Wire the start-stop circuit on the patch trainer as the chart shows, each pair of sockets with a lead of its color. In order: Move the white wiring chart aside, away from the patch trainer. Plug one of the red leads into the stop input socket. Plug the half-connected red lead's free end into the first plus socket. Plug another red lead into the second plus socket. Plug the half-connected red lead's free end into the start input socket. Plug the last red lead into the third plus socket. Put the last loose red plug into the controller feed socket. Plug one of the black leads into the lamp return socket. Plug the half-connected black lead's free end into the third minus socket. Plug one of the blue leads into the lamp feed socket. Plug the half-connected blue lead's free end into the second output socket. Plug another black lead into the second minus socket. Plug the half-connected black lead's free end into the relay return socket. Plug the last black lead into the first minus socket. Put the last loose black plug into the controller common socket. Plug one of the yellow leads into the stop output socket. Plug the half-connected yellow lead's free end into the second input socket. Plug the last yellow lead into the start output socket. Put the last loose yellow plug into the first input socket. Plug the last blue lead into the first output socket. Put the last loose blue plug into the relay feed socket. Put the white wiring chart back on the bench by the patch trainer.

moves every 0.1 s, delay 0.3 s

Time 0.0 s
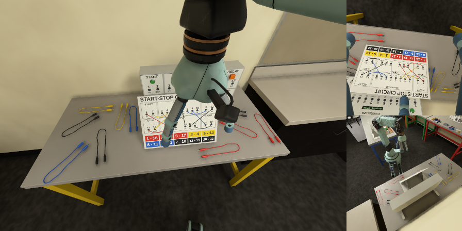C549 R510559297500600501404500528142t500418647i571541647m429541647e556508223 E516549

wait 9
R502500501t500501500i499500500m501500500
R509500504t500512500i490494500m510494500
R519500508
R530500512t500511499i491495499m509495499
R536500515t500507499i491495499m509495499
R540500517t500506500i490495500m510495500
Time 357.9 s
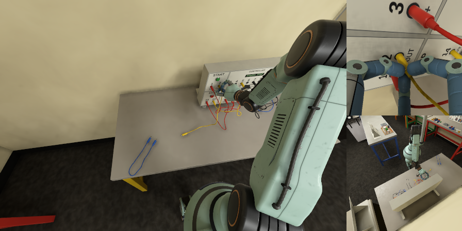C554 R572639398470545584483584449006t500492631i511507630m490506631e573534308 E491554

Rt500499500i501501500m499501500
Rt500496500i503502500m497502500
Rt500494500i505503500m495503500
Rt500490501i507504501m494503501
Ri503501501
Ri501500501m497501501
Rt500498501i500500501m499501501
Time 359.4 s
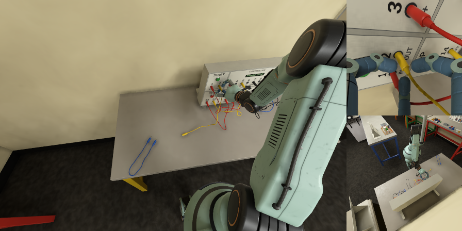C554 R573638396470545584483584449023t500481633i517510632m483510632e573533307 E491554

R505487485500496498500
R503486482500491497500
R500479477500485495500
R495473473499480493500
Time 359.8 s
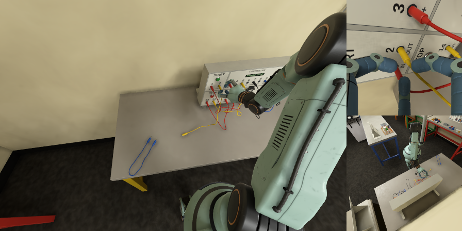C554 R574635391470545584483584449023t500481633i517510632m483510632e574530303 E491554

R486470469499473490500
R478472468499468488500
R471482473499466488500
R467493477499465488500
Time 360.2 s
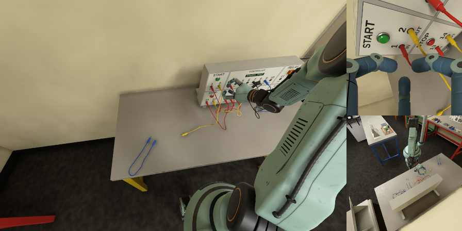C554 R572625380454549574504585447023t500481633i517510632m483510632e574523295 E491554

R464507480499464488500
R460519482499463487500
R458533484499464487500
R459544485499465488500
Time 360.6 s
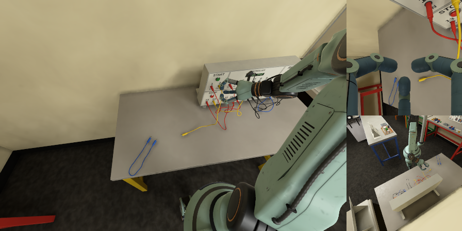C554 R559619368434560546544580459023t500481633i517510632m483510632e570518288 E491554

R461552487499468489500
R465556488499471489500
R469558488499475490500
R472559489500477491500
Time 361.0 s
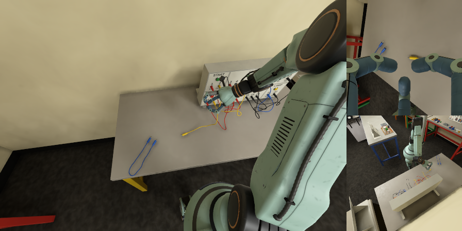C554 R542635359432573508572568489023t500481633i517510632m483510632e566523298 E491554

R476556489500480493500
R481547491500483494500
R487535493500487495500
R491525495500491496500
